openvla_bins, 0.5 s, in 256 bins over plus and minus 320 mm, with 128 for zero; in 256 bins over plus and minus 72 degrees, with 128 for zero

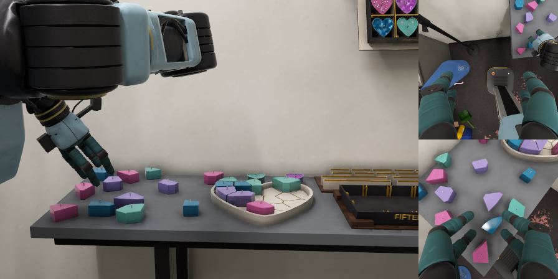R -232 63 910, 42 77 47, 59 16 -79, 45, tips 19 -31 131, 19 30 131, -19 30 131, -19 -30 131. L -519 -182 769, 5 91 40, 98 3 -19, 112, tips 19 66 131, 19 -66 131, -19 -66 131, -19 66 131. Base. Camera 1197, -1 -98 -22

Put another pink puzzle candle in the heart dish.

114 138 126 128 120 126 103 128 128 128 128 128 128 128 128 128 128 128 128 128 128 128 128 128 128 255 128 128 128 128 128 128 128 128 128 128 128 128 128 128 128
